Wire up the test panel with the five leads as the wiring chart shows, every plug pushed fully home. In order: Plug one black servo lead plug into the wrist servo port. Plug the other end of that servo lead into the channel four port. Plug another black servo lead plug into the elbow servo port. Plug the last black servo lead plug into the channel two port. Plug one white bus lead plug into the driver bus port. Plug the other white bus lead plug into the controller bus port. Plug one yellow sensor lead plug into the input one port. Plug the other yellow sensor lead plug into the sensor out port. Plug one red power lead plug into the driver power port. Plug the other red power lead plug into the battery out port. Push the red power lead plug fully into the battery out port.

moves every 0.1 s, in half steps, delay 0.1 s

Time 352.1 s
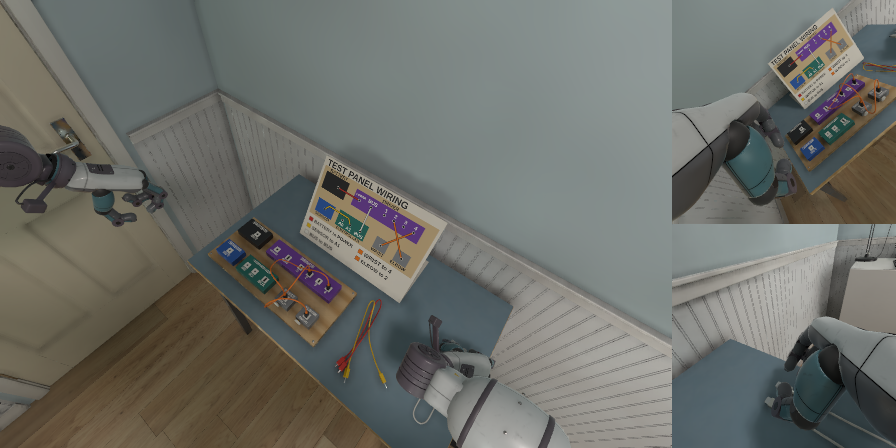C552 R592715307527582551591497458010t525537633i526580635m509555594e619638209 L392645364500600500423499436010t525463634i526420635m509446593e297587264

R499524496506530495500e441592488
R499522497504522495500e452568493
R498524499503514497500e466546496
R500516500e480526498
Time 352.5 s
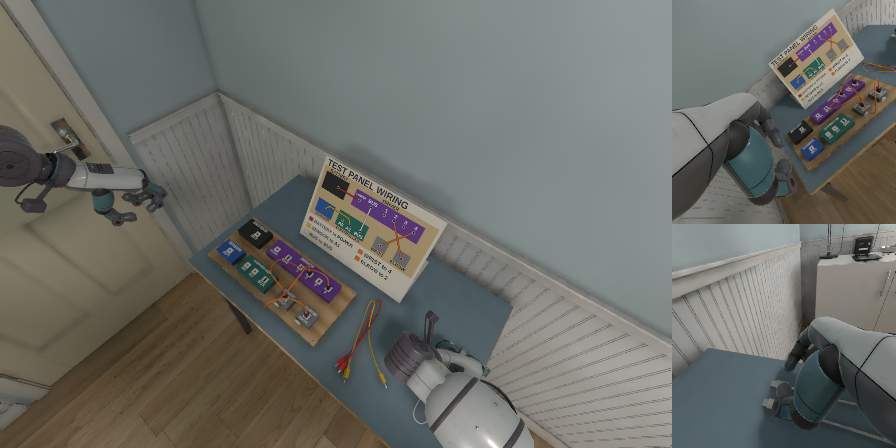C552 R593720305539580546579496439010t525537633i526580635m509555594e607657206 L392645365500600500423500436010t525463634i526420635m509446593e297587264

R500508500501502498500
hold
hold
hold
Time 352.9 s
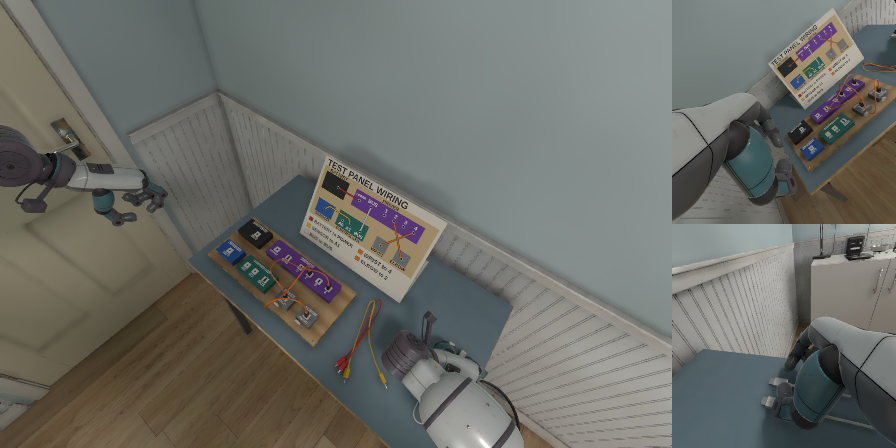C552 R593722305542579545577496437010t525537633i526580635m509555594e605661205 L392645365499600500423500436010t525463634i526420635m509446593e297588264

hold
hold
R502500501 L502500501
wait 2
R501502503
